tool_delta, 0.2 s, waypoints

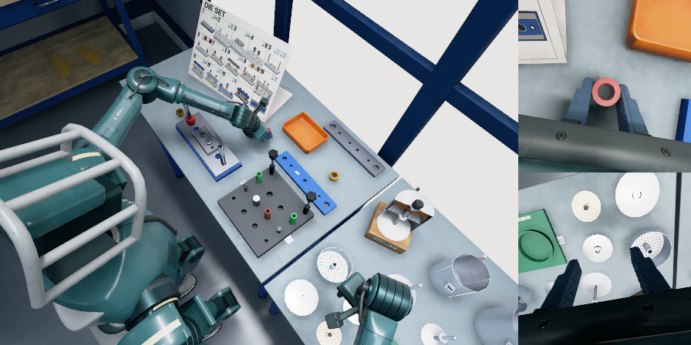R 218 752 59, 0 100 0, -60 0 80, 62. L 33 942 680, 42 85 32, 59 0 -80, 29. Base. Camera 1808, 0 88 48, 100 -1 0

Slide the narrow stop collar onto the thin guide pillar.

R500500500 L500500500500500500471 B500500500
